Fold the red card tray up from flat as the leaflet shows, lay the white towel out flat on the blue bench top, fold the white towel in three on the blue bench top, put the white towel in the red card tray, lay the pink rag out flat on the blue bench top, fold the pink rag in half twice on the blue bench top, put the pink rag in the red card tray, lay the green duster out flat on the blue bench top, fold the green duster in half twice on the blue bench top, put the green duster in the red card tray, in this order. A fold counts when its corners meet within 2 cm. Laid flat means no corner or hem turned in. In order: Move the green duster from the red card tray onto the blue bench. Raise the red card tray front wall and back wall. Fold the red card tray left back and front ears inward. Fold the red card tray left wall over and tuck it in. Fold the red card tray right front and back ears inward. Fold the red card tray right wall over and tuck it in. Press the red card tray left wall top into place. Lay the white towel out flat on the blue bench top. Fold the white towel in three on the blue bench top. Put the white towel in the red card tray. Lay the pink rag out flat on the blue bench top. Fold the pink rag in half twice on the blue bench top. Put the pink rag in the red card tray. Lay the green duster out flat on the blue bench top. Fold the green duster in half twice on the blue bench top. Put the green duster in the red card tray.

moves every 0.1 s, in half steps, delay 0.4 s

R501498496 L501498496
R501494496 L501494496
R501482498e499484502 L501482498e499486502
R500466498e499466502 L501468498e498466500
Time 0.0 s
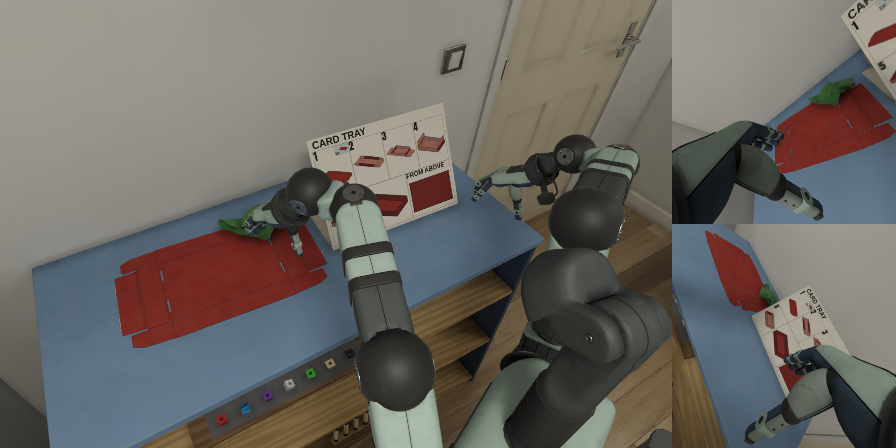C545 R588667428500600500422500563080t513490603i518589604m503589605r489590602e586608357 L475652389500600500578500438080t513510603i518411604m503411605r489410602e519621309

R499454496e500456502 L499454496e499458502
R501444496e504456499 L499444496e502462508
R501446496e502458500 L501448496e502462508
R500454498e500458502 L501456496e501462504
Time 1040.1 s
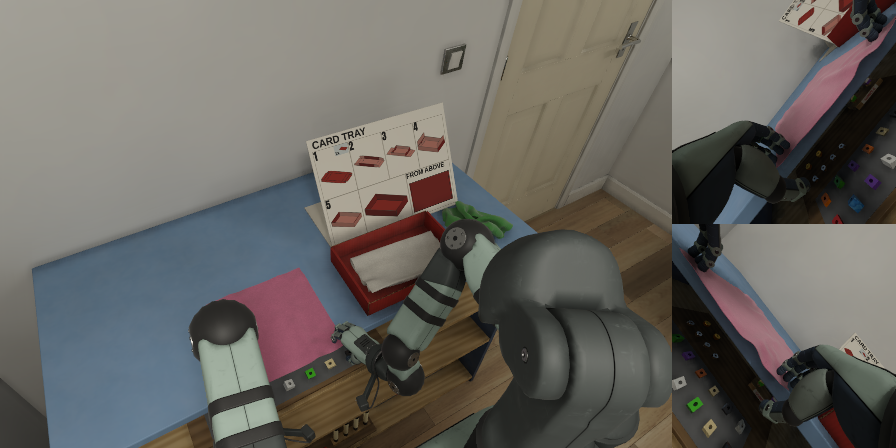C545 R505729377470589535443454568035t513516604i518563606m503565605r489562602e558645380 L459730350482589542536545419041t513486604i518434605m504431605r489434602e463633327

R497494503t500506500i500494500m500490500 L499492504t500490500i500511500m500511500r500506500
R497494503t500509500i500495500m500490500r500494500 L497494505i500508500m500508500r500504500
R497494503t500503500i500495500m500495500r500494500 L498494507t500496499i500502500m500501500r500506500
R496494501t500503500i500495500m500495500r500494500 L498494507t500502500i500500501m500501500r500502500
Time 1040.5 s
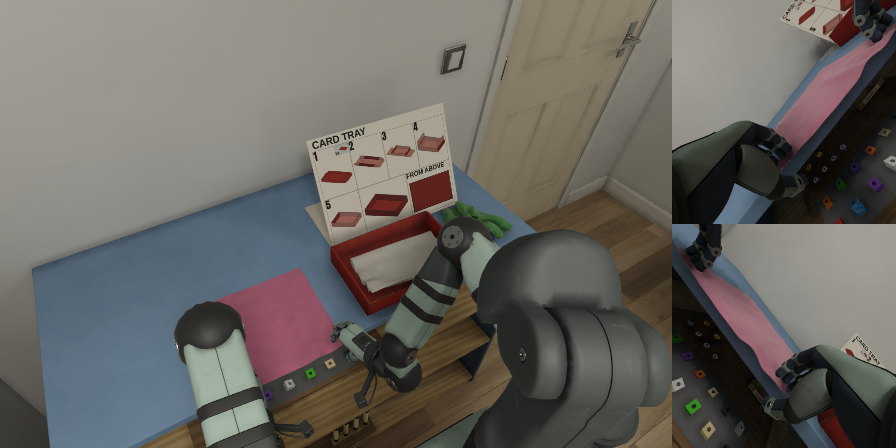C545 R504729379470589535443454568027t513519604i518558605m503559605r489558602e556643379 L459729352482589541536545418027t513481604i518441605m504440605r489441602e460632325

R496494501t500502500i500495500m500495500r500494500 L497496505t499499500i500503500m500503500r500504500
Ri500495500m500495500r500494500 Lt499498501i500505500r500506500
Rt500503500i500495500m500495500r500494500 Li500506499m500505500
Rt500504500i500495500m500495500r500494500 L501498496t500496500i500505500m500505500r500506500
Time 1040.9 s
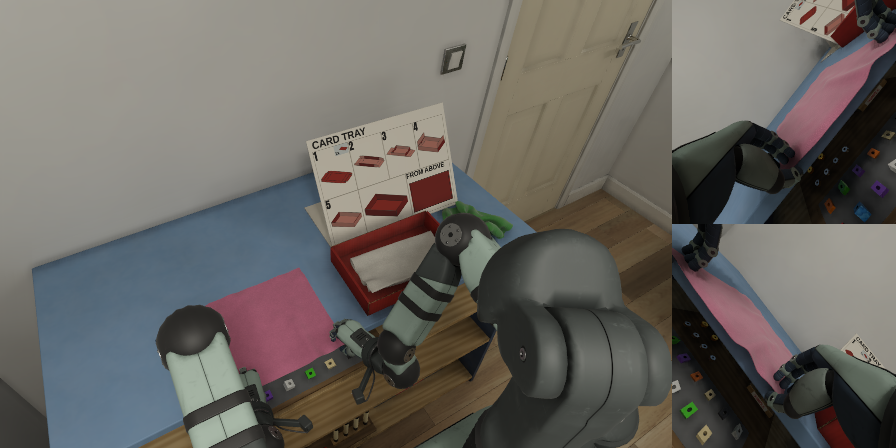C545 R503728380471589535443455568014t513525604i518552605m503552605r489550603e555640378 L458728354482589541536545418014t513474604i518447605m504446605r489447602e455630322

Ri500494500m500494500r500494499 Lt500495500i500505500m500505500r500506500
Rt500504500i500494499m500494499r500495499 Lt500494500i500504500m500505500r500506500
Rt499504500i500494498m500497499 Lt500495500i500505500m500505500r500506499
R501502496t499504500i500495498 Lt500494500i500506499m500506500r500506499
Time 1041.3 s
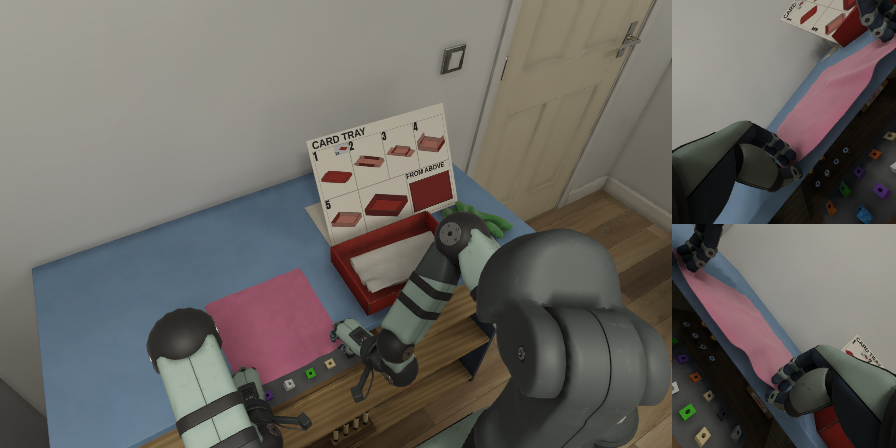C545 R502727380470589535443454568006t513528604i518546606m503547606r489543603e555639378 L458727354482589541536545418007t512472605i518453605m504452605r489452603e454630322

Rt500505500i500496499 Lt500493499i500507498m500506499
Rt500506500 Lt500492499i500503499m500502499
Rt500507500 Lt501489497i499507498m500505498
Rt500507499i499498499 Lt501482493i498511496m500507496
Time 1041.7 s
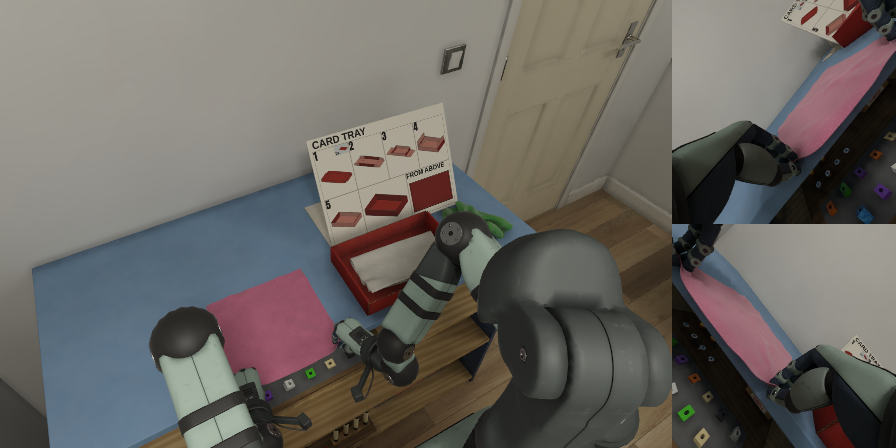C545 R502727380470589535443454568000t512531605i518542605m503545606r489538602e555639378 L458727354482589542536545419001t513469605i518455606m504455607r489460602e455630322

Rt501513495i499493497m501494498 Lt502476489i498515494m500510495
Rt502520492i498489495m501492497
Rt503525489i498487494m501491496 Li499515494
hold
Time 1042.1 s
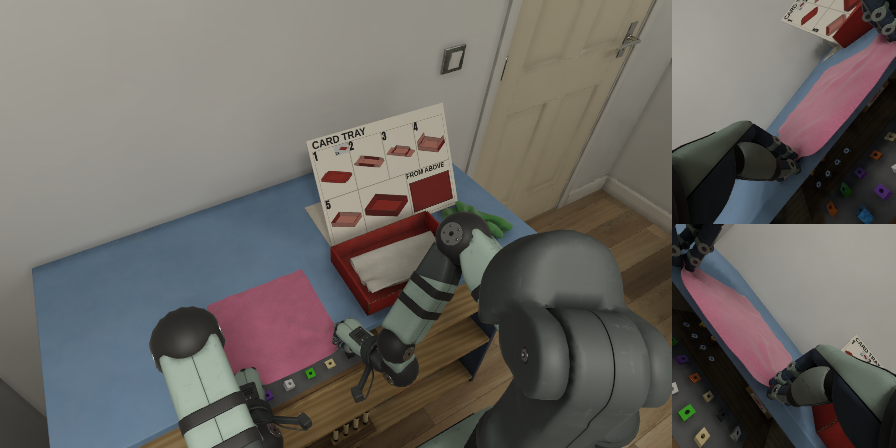C545 R503727380470589535443454568000t512532606i518542605m503545606r489538602e555639378 L458727354482589542536546419000t513466606i518456606m503455607r489462602e455630322

hold
hold
R501498498500500500500 L499500502t503477490
hold
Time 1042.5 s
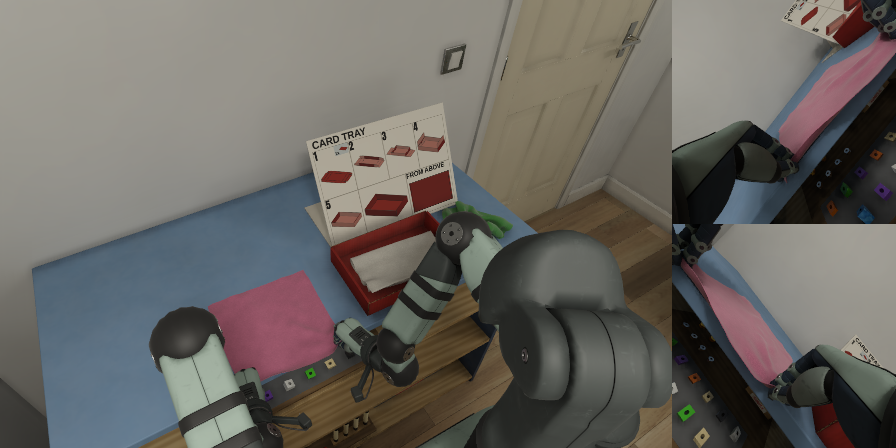C545 R502727380470589535443454568000t511533605i518540605m504543606r489538602e555639378 L458727354482589542536546419000t512465605i519457606m502456606r489462602e455630322

R500500498
hold
hold
R499490502498500499500 L498494500498500499500
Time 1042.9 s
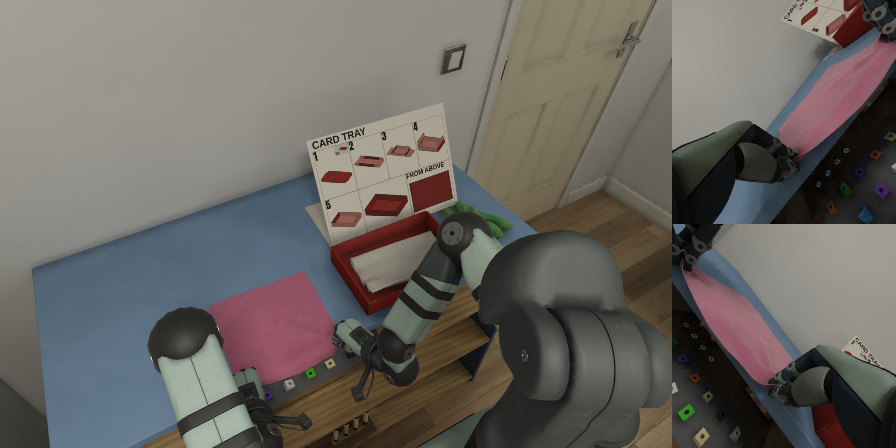C545 R503727380470589535443454568000t512534605i519540605m504543606r489538602e556639378 L457727354482589542536545418000t512465605i520458605m501456606r489462602e454630321

R496480507495500497500 L496482507495502497500
R492474508495500495500 L495476512495502497500
R492474510495500495500 L497476513495504497500
R493474512494500493500 L495474514493502496500
R493476514494502493500 L493474514491502496500m502507497
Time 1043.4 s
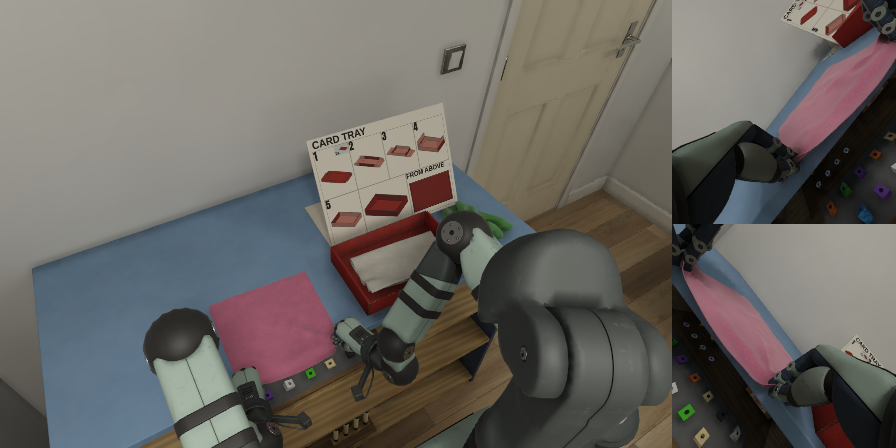C545 R502725381471590534442456569000t512535605i519540605m504543606r489538602e555635377 L457726355483590540536544418000t512465605i520458605m501456607r489462602e446628315

R492474517492502494500 L481470515491500496500e457542428
R493472520490502492500 L483468523489500497500
R491468523490502492500 L482470525487498497500e501492498
R487468524490502492500 L484472527486500495500
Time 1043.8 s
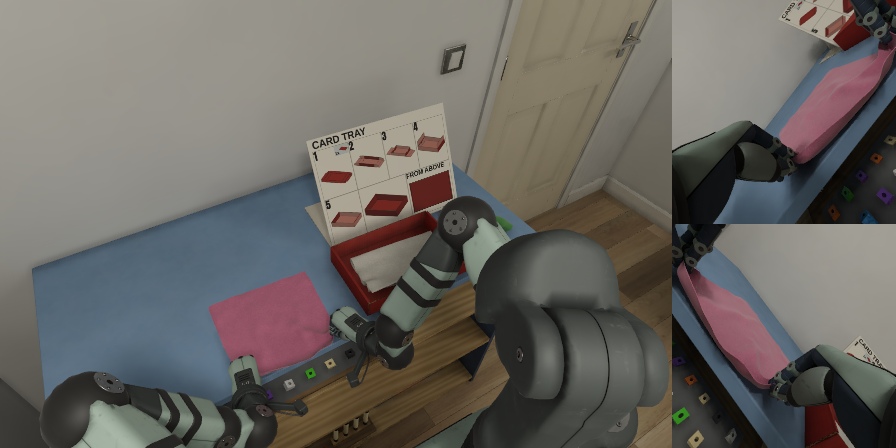C545 R500720384475592530441461571000t512535605i519540605m504543606r489538602e555625374 L456721358486592536536539415000t512463604i520459605m502458605r489462602e424637290

R485472524490502492500 L486476526486500495500
R487478524490502492500 L486478526487500497500
R488484526490502492500 L486480526489500497500
R488486526490502492500 L486484528488500495500
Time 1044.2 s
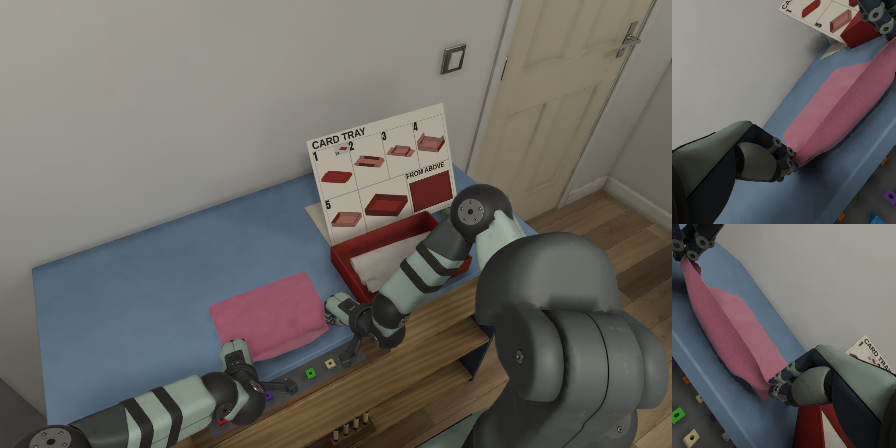C545 R498714389481595523440470574000t512535605i519540605m504543606r489538602e559617372 L452715363489595528537530412000t512463604i520459605m503458606r489462602e422637287

R486488526490502492500 L485486531488500495500
R486488528490502492500 L485486531489500497500t503479491
R486488528490502492500 L487488530489500497500
R485488531490502492500 L485490531488500495500e512500522
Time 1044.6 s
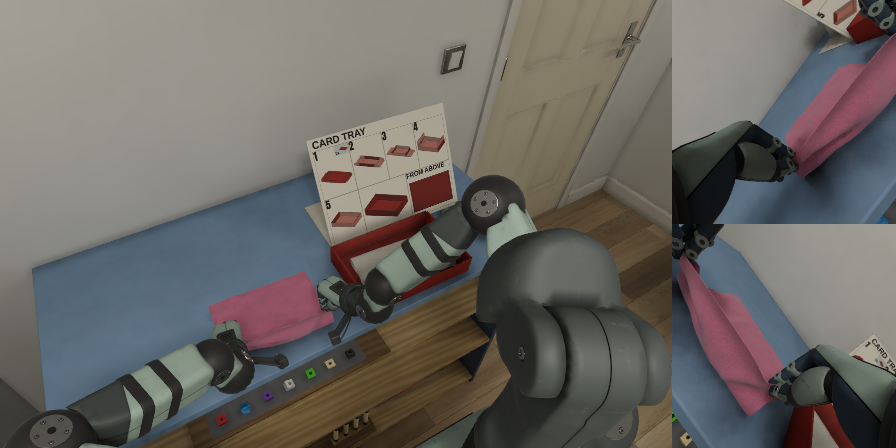C545 R495710394487598516439480577000t512535605i519540605m504543606r489538602e561614371 L449711368493598519538520410000t512463604i520459605m503458606r489462602e425632290

R485494531492502494500m500492496 L485492531489500497500t503479491i496513494m501508496
R485500529492502494500 L484498527489500497500
R486504528492502494500 L486500528491500496500
R487504530492500494500 L487504530491500496500
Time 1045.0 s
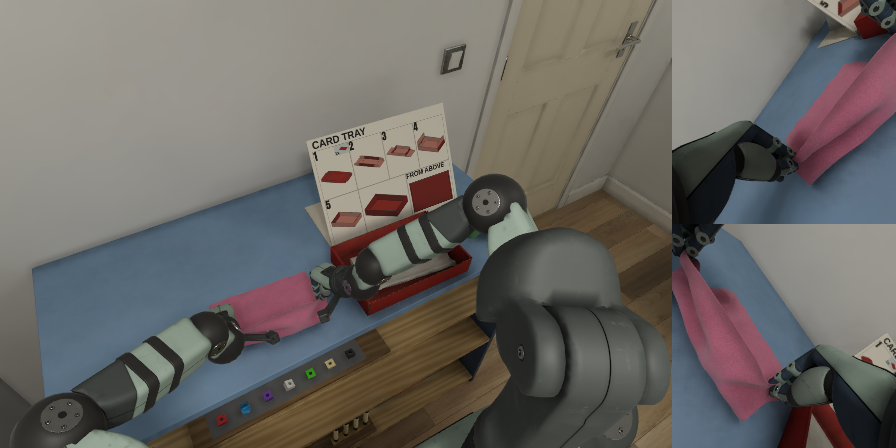C545 R492708400493599508440490579000t512535605i519541605m504543606r489538602e560614371 L445708375496599510538511408000t512463604i520458605m503458606r489462602e427631294

R489506532492500494500 L487506532491500496500
R489506532492502494500 L487508532491500496500t502480491
R488508528493502496500 L485508529491500498500
R487508524493502496500 L484506525491500498500
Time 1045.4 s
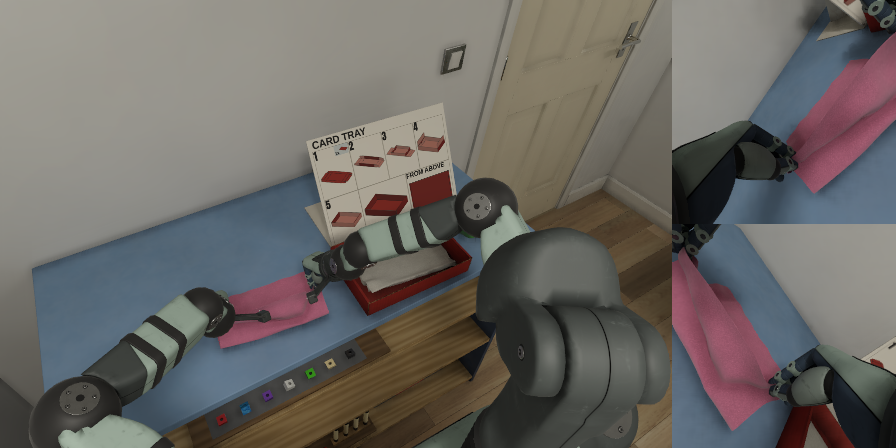C545 R488708407499600502440498580000t512536605i519541605m502542605r489538602e557617371 L442708382500600502539502408000t513462604i520457606m503459606r489462602e431631300

R487510522495500495500 L485506522493500498500
R489510523495500495500 L488512519495500497500
R491512521495502497500 L492516517496500499500
R492514518498502499500 L493514514496500499500
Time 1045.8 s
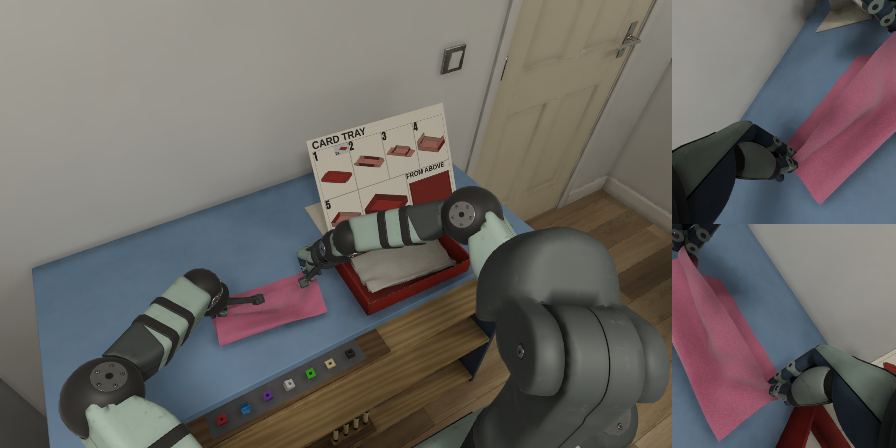C545 R485710414503600495441506581000t512536605i519541605m502542605r489538602e552622371 L438710389502600494538494408000t513461604i520457606m503459606r489462602e435632307

R494514516498502499500 L493514514
R496512516497502497500 L494514516498500499500
R493512514497500497500 L494516516496500499500
R495514514498500499500 L491516515496498499500
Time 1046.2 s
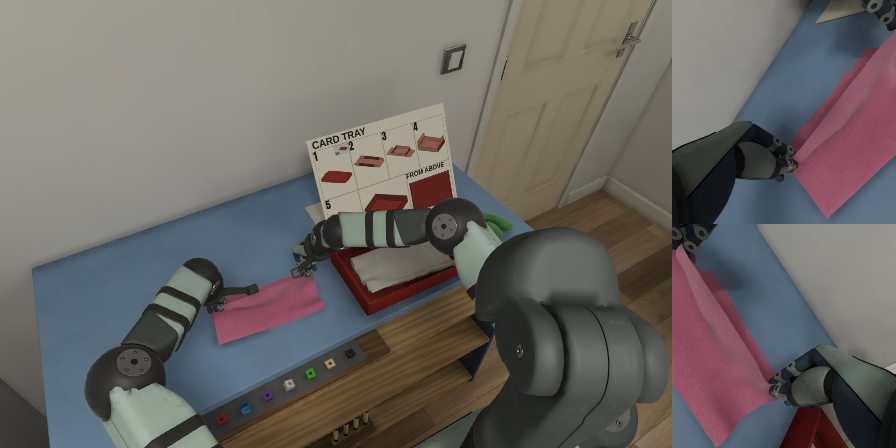C545 R482713419506599491442511581000t512536605i519541605m502542605r489538602e547628371 L436713393504599490538489408000t513461604i520457606m503459606r489462602e439635312

R499512511498502499500 L492510510498500499500
R501504504 L497504503
R501500498500500500500
hold
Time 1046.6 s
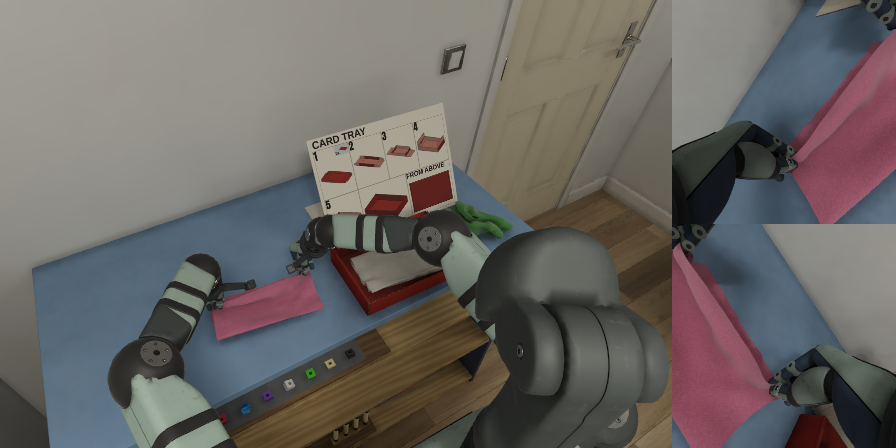C545 R480716422508599488443514581000t512536605i519541605m502542605r489538602e543634370 L434717397506599487538486409000t513461604i520457606m503459606r489462602e444639317

R503498497
hold
L500498500498500500500
R501498504500502500500 L498496509496500499500
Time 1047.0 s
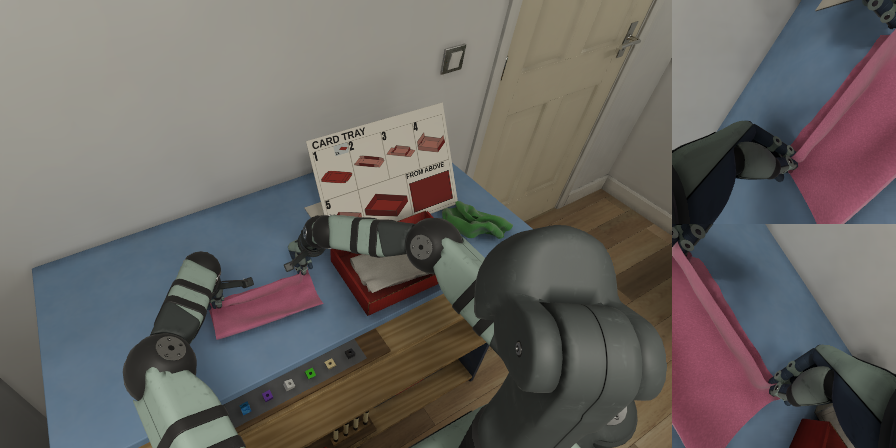C545 R480718423509599487443515581000t512536605i519541605m502542605r489538602e542636370 L433718398506599486538485409000t513461604i521457606m503459606r489462602e444640317

R500498508500504498500 L495494514493500498500
R500498506498504499500 L494494516493502498500
R499498504498504499500 L494496516495502497500
R499500504498504499500 L493500514496500499500
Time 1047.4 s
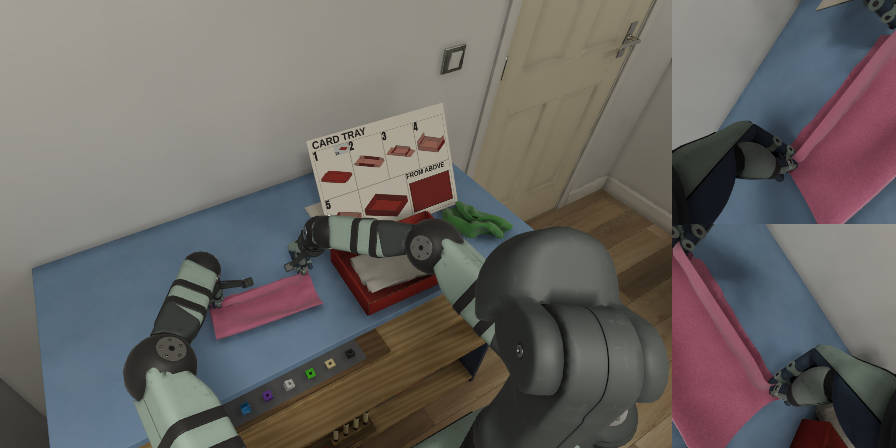C545 R480718423509599487443515581000t512536605i519541605m502542605r489538602e541637370 L433718399506599485538484409000t513461604i521457606m503459606r489462602e447641319

R500502502 L496498516498500500500
R503502503498502499500 L498494517
R502502501 L496494516e509530502
R500504500498502499500 L491496515504500499500e485524491
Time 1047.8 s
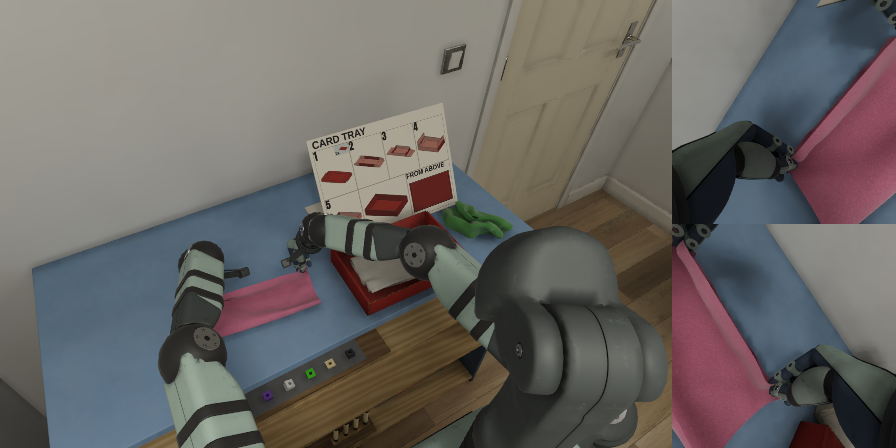C545 R479718425509598485446517582000t512536605i519541605m502542605r489538602e538640368 L431717403509598481537479409000t513461604i521457606m503459606r489462602e458648327

R498502500 L496504501498500499500e476520487
L501506487494500500500
hold
hold
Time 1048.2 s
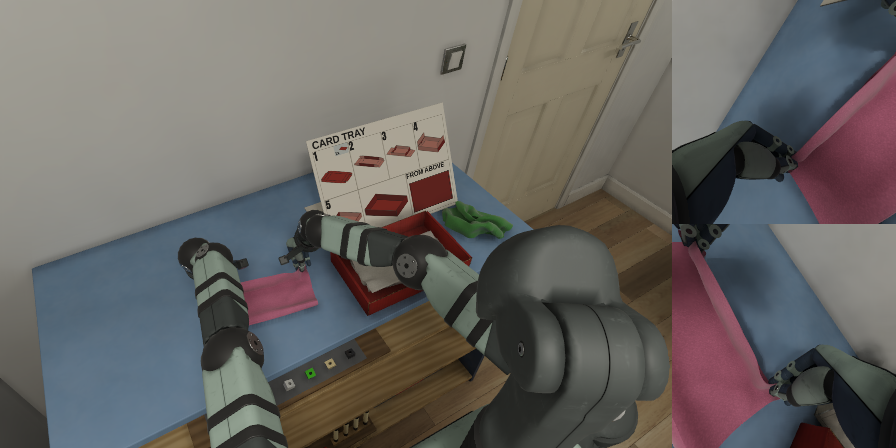C545 R478719427510598483448519583000t512536605i519541605m502542605r489538602e536645367 L429717408508598480536478409000t513461604i521457606m503459606r489462602e463656328

R507498496500500500500
L504498491
hold
hold
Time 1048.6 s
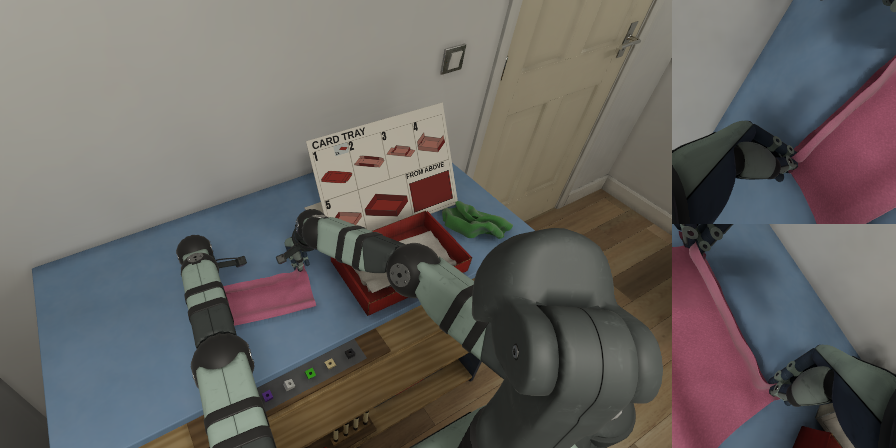C545 R477719427511598483448520583000t512536605i519541605m502542605r489538602e535647366 L429718408509597477536476410000t513461604i521457606m503459606r489462602e461656327

hold
R505498495
R507498494
R506496492 L504496491
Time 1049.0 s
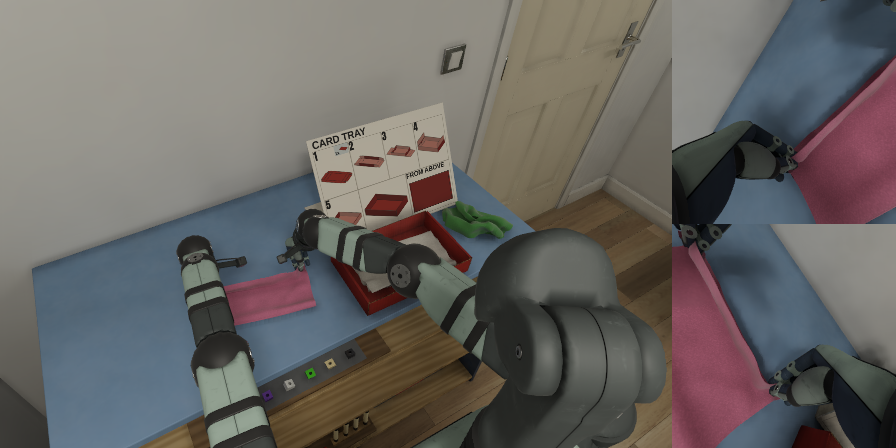C545 R478719427511598483448520583000t512536605i519541605m502542605r489538602e535647366 L429718408509597478536476410000t513461604i521457606m503459606r489462602e461655327

R507496494
hold
L506498490
hold
R505492495 L506490490
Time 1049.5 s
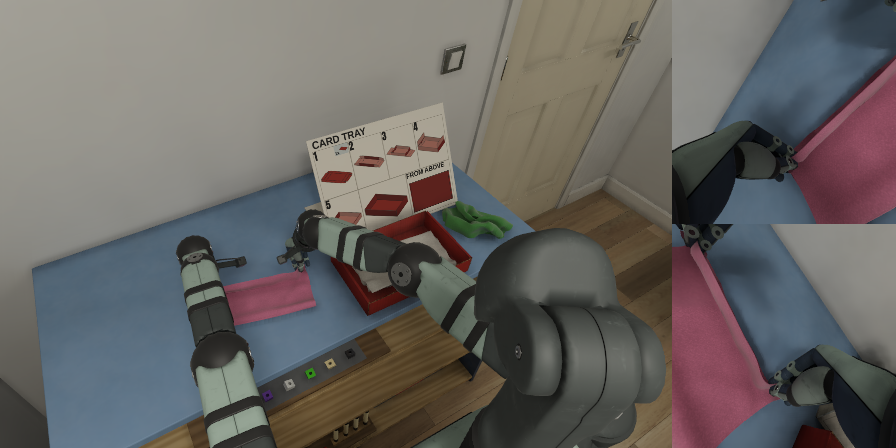C545 R478719427511598483448520583000t512536605i519541605m502542605r489538602e535646366 L429718408509597478536476410000t513461604i521457606m503459606r489462602e460654327

R507478494500498500500 L507478486
R509468494 L510466481502500501500
R508464492500498500500 L511464479504500501500
R506462492500496500500 L509464477
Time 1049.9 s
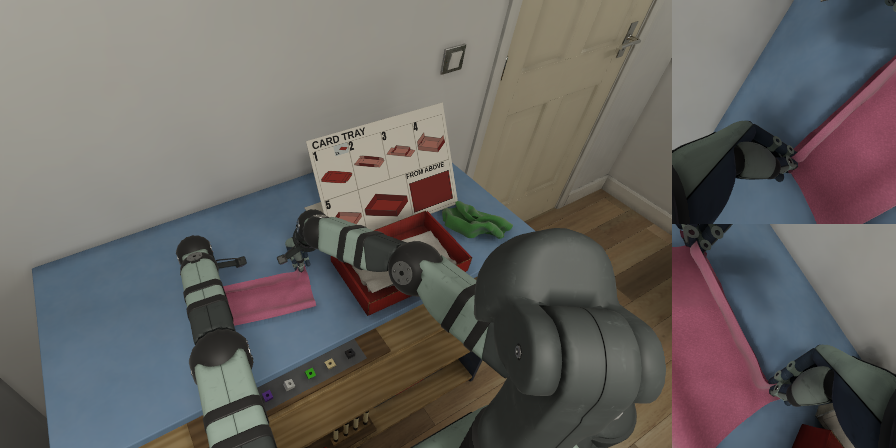C545 R478719427511598483448520583000t512536605i519541605m502542605r489538602e535645366 L429718408509597478536476410000t513461604i521457606m503459606r489462602e460652328

R506460492 L505464480502500500500
R506462490500498500500 L506462482502500501500
R507458488502498501500 L508462483502500501500
R507456488 L512460483502500501500
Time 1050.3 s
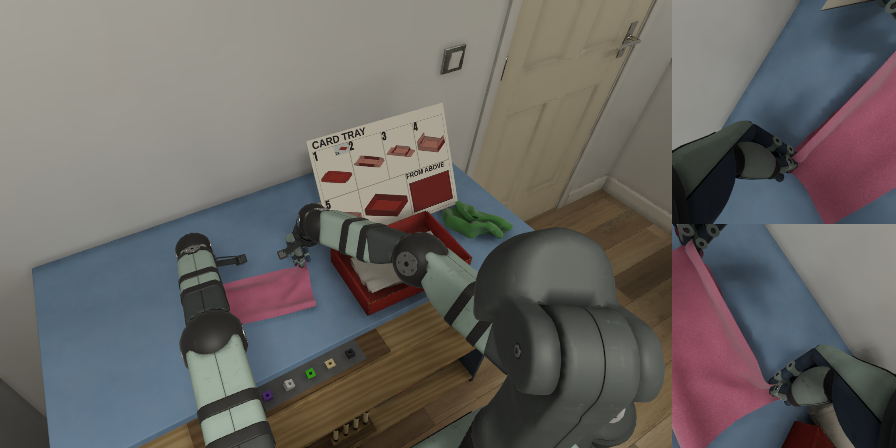C545 R478712426511598483447520582000t512536605i519541605m502542605r489538602e537639367 L430711405508598480536478409000t513461604i521457606m503459606r489462602e460635326

R509456487503498503500 L510458483505500503500
R509456487503498503500 L506458482505500503500
R508458492505500503500e515478502 L508460483504500501500
R509458494505500503500 L509458485504500501500
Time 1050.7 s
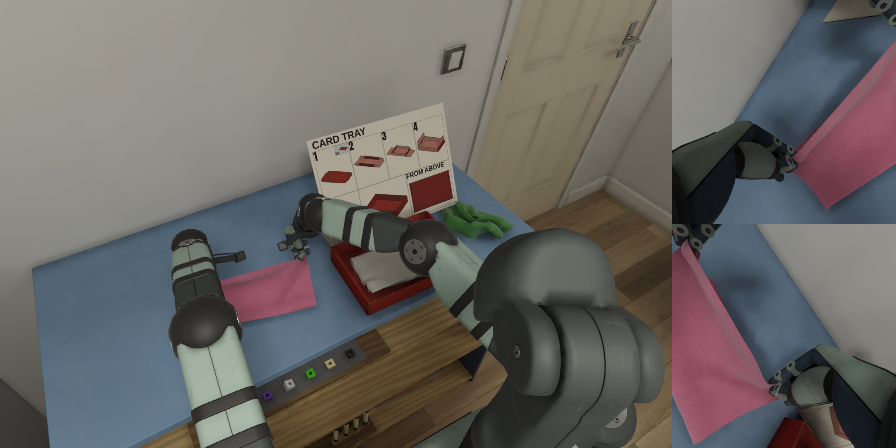C545 R479703425511598484445519581000t512536605i519541605m502542605r489538602e540630367 L431704402508598482536480409000t513461604i521457606m503459606r489462602e461624323

R506456492 L509456485502500501500
R506454490502498501500 L507452488502500501500
R504450491505498503500 L505448488505500503500
R504446493507500504500 L505446488507500502500
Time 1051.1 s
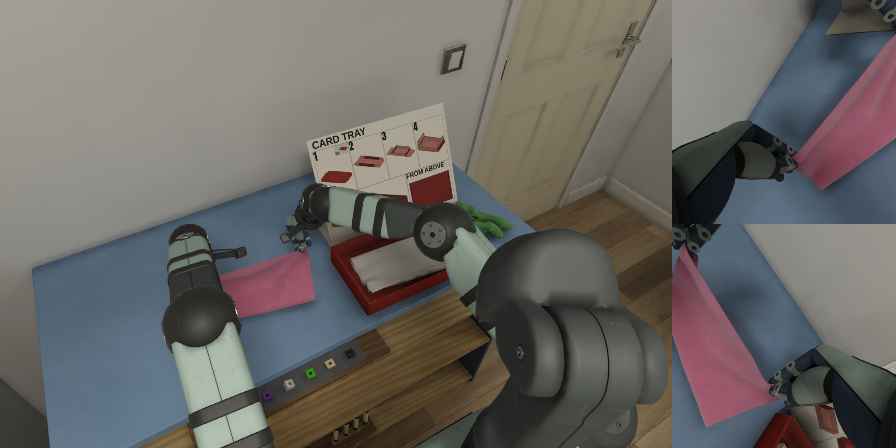C545 R480694423509599487444515581000t512536605i519541605m502542605r489538602e545622367 L433695399506599485537484408000t513461604i521457606m503459606r489462602e463614319

R506448492505500505500 L506444490507500502500
R506448492505500503500 L504444491507500502500
R507448494505500503500 L504444491507500502500
R505446495505500505500 L502446493505500503500
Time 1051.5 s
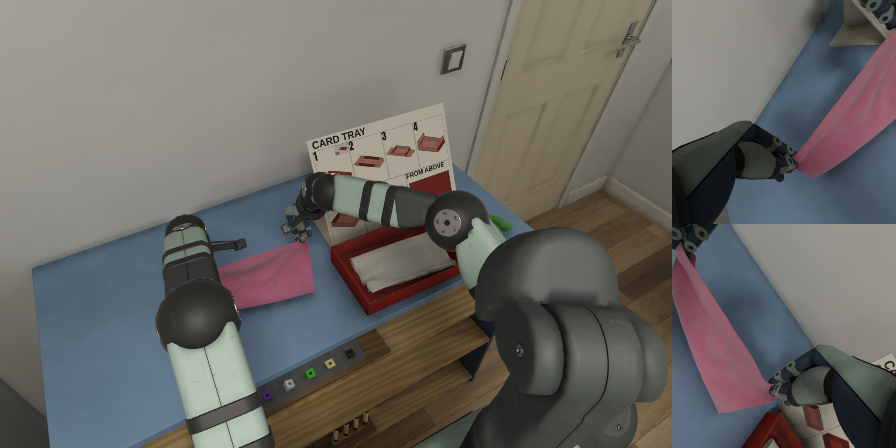C545 R480684422507599490443512581000t512536605i519541605m502542605r489538602e548615365 L434684397505599489537488408000t513461604i521457606m503459606r489462602e465606314

R505444495505500505500 L502446493505500503500
R503448495505500503500 L502450493507500502500
R503470495 L503470495
hold
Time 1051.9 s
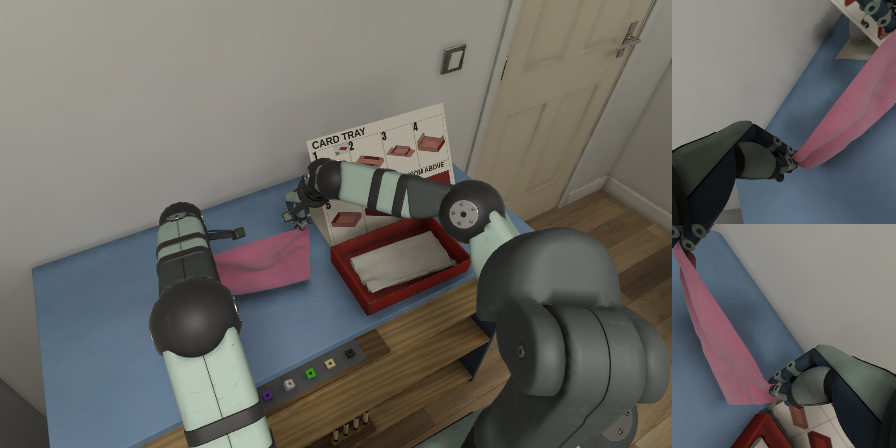C545 R481673421504600494443507582000t512536605i519541605m502542605r489538602e551609363 L435672396503600494537493407000t513461604i521457606m503459606r489462602e467600310

R502500500
hold
L501498498
hold
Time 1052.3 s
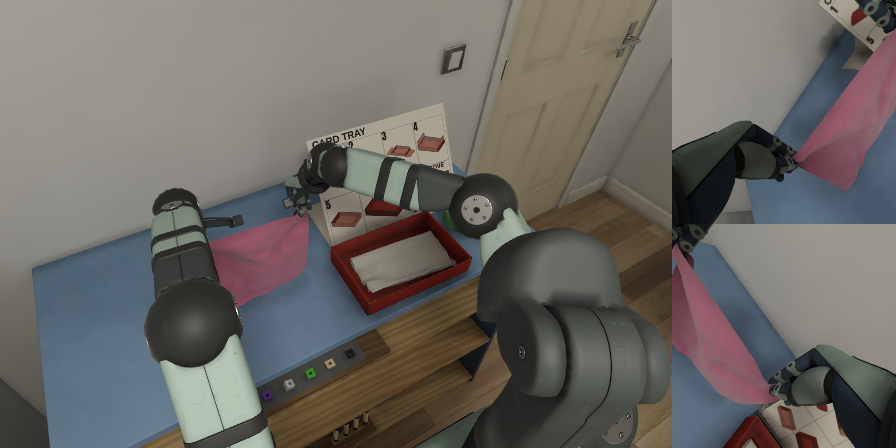C545 R481664420502600497442504582000t512536605i519541605m502542605r489538602e552606361 L435664395502600497537497407000t513461604i521457606m503459606r489462602e468597307

R501496498
L500498498
hold
hold
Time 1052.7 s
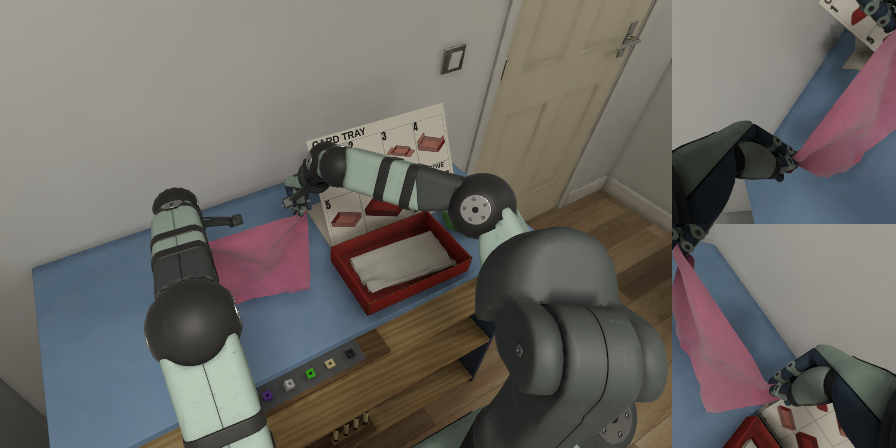C545 R481665421502600497442504582000t512536605i519541605m502542605r489538602e552606361 L435664395502600497537497407000t513461604i521457606m503459606r489462602e468597307

hold
hold
hold
hold
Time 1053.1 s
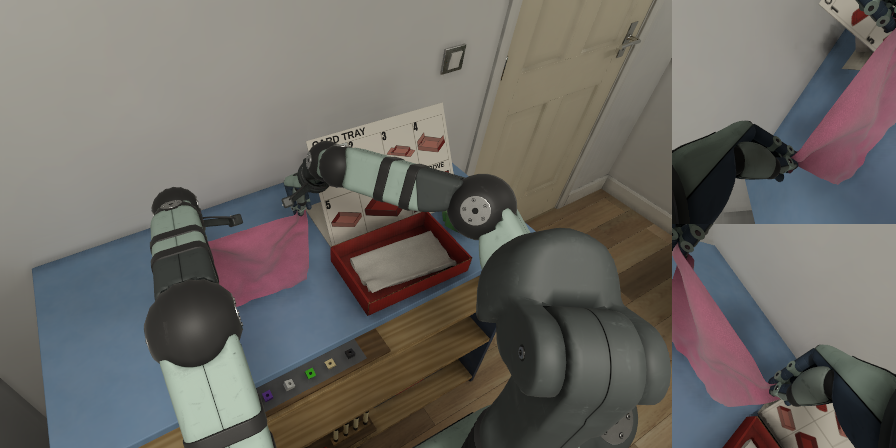C545 R481664421502600497442504582000t512536605i519541605m502542605r489538602e552606361 L435664395502600497537496407000t513461604i521457606m503459606r489462602e468597307

hold
hold
hold
hold
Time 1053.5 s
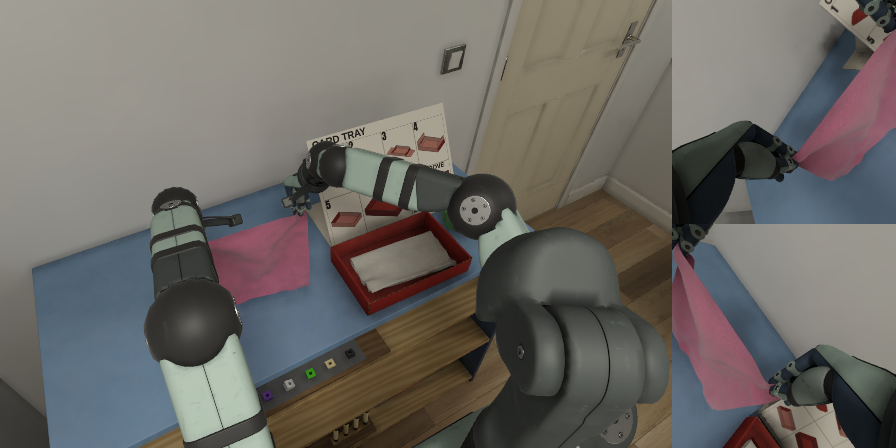C545 R481664421502600497442504582000t512536605i519541605m502542605r489538602e552606361 L435664395502600497537497407000t513461604i521457606m503459606r489462602e468597307

hold
hold
hold
hold
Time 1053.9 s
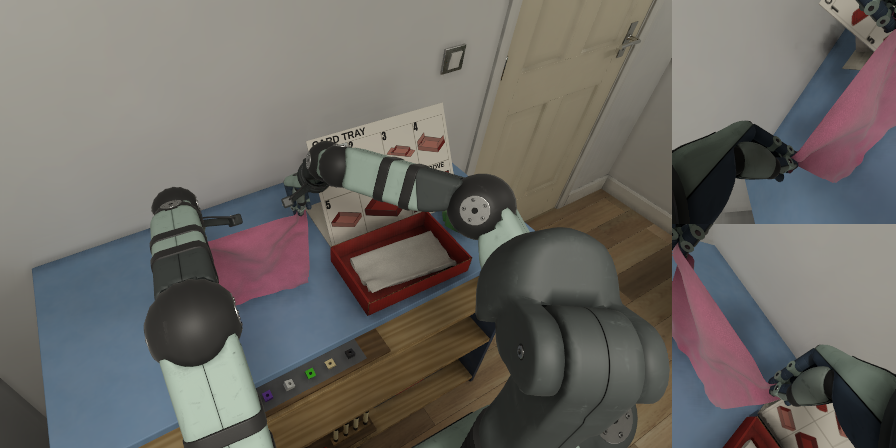C545 R481664421502600497442504582000t512536605i519541605m502542605r489538602e552606361 L435664395502600497537497407000t513461604i521457606m503459606r489462602e468597307

hold
hold
hold
hold
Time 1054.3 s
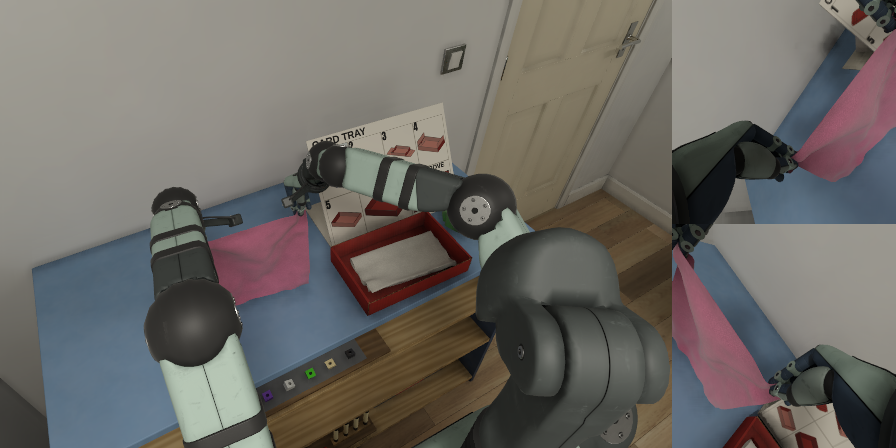C545 R481664421502600497442504582000t512536605i519541605m502542605r489538602e552606361 L435664395502600497537497407000t513461604i521457606m503459606r489462602e468597307

hold
R506508492505500505500 L506512490505500503500
R511518485510498508500 L510526483512500505500e511492495
R514520482512498507500 L512528481514500505500
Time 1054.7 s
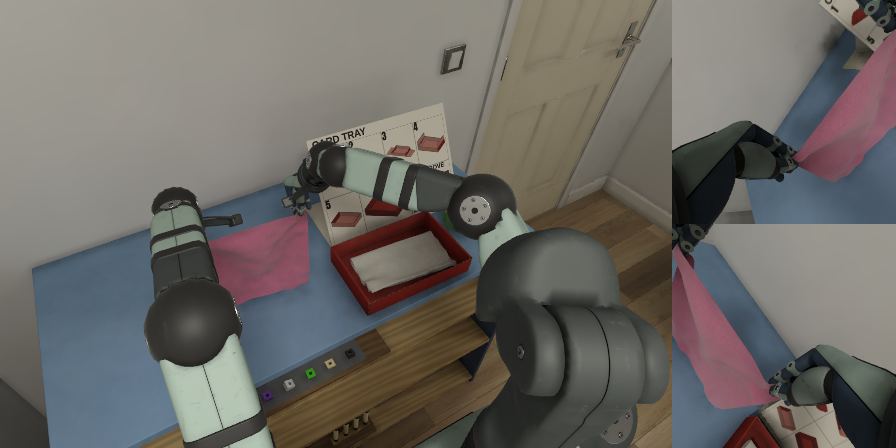C545 R481664421502600497442504582000t512536605i519541605m502542605r489538602e552606361 L435664395502600497537497407000t513461604i521457606m503459606r489462602e468597307

R514522480512498507500 L512526481512500505500
R511522479508498506500 L510526481509500504500
R511522479505500505500 L510526481507500502500
R512524481503500503500e516506513 L509526479504500501500
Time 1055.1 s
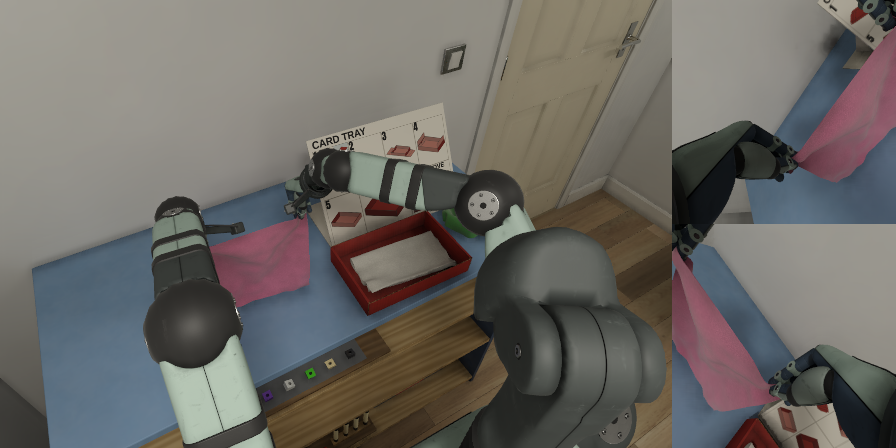C545 R482667419499600502442498581000t512536605i519541605m502542605r489538602e558604362 L436668394499600502537502407000t513461604i520457606m503459606r489462602e470595305

R512524481503500503500 L511526477504500501500
R513524478505500503500 L511526477
R513522478 L513526476505500503500
R515522478502500501500 L511524477
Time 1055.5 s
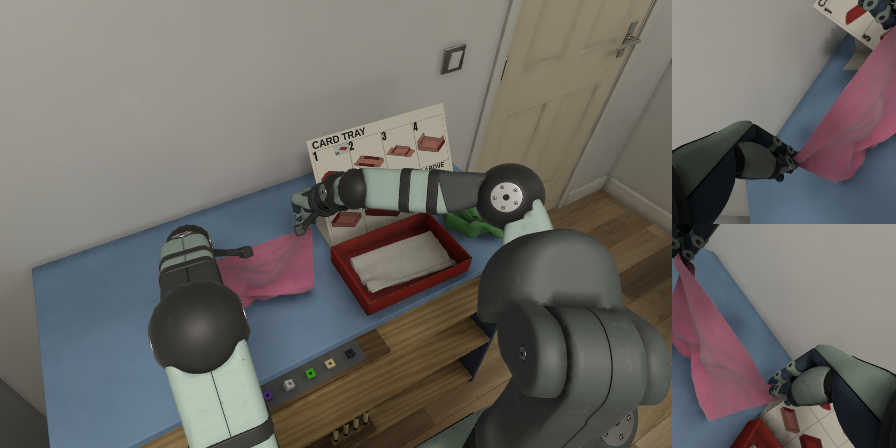C545 R484672415494600508442490581000t512536605i519541605m502542605r489538602e563603364 L438674390497600509537509407000t513461604i520457606m503459606r489462602e471593304

R515524476503500503500 L511524477502500501500
R515524476 L511524477502500501500
R515526476 L513526476
R515526476 L512526474
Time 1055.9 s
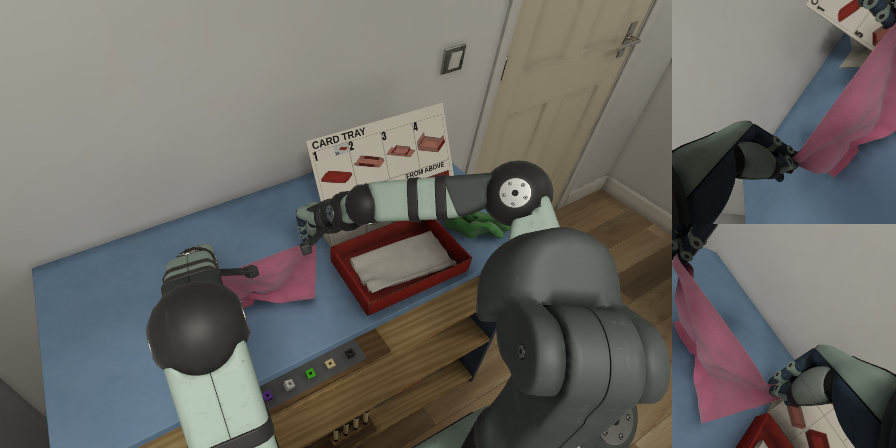C545 R486678411493599510442488580000t512536605i519541605m502542605r489538602e565603365 L440680386496599512537513408000t513461604i520457606m503459606r489462602e471592303

R515528476 L512526474
R514526474 L514526474
R512524474 L514528474
R513524476 L512528474
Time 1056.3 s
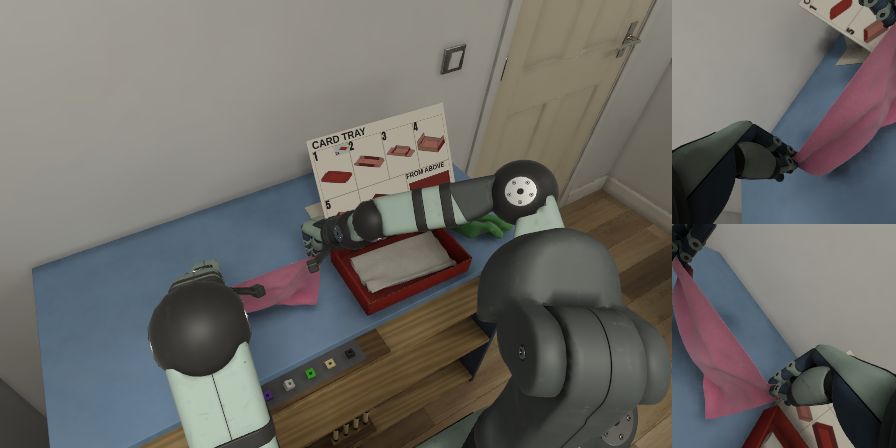C545 R489683406491599511442486580000t512536605i519541605m502542605r489538602e567604366 L442686381495599513536514408000t513461604i520457606m503459606r489462602e471592303

R513524476 L512526474
R513522476500500498500 L513524476498500499500
R511520479497500495500 L511524479495500497500
R510520481495500495500 L511524479493500498500
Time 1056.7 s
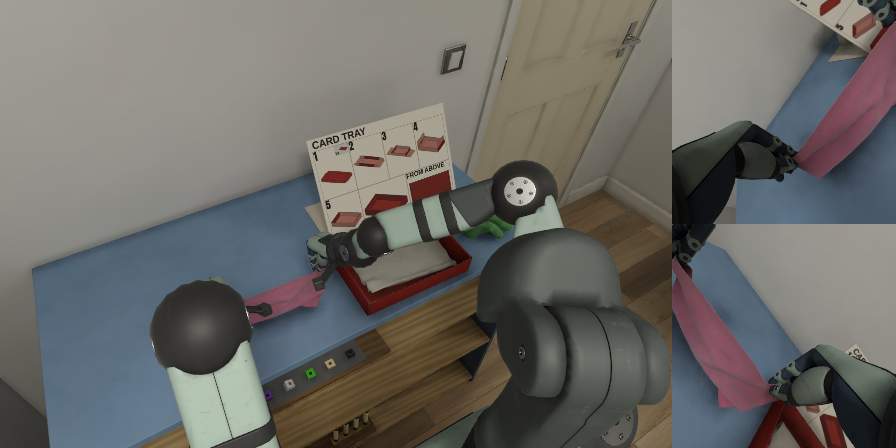C545 R492689401491599511442486580000t512536605i519541605m502542605r489538602e567605367 L445692376495599513537514408000t513461604i520457606m503459606r489462602e471593304

R510520483495500495500 L509522479493500498500
R512520483495500495500 L512520481493500498500
R512520483493500498500 L512518481493500498500
R511520485493500498500e503514512 L510518481493500498500
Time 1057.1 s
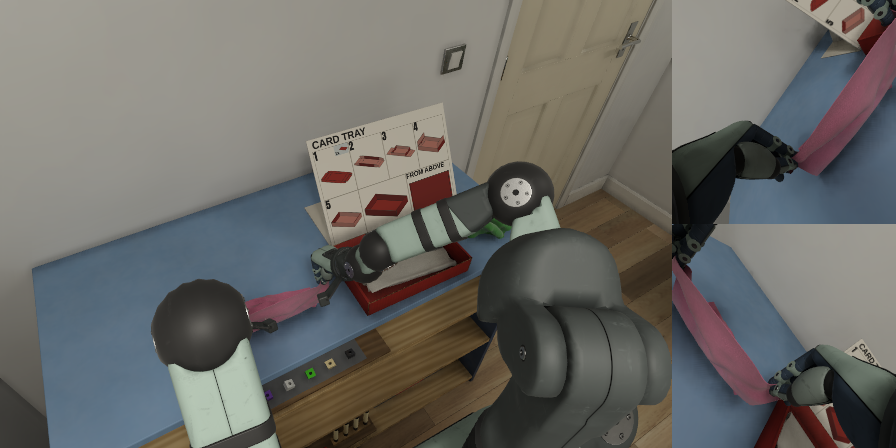C545 R494694397493599509442488580000t512536605i519541605m502542605r489538602e565605367 L448698371496599511537511408000t513461604i520457606m503459606r489462602e471594305

R511518487495500495500 L506516484493500498500
R507516488494498493500 L505514488493500498500
R504510493492498494500 L504512493491500496500
R503508497490500494500 L501508498489500497500
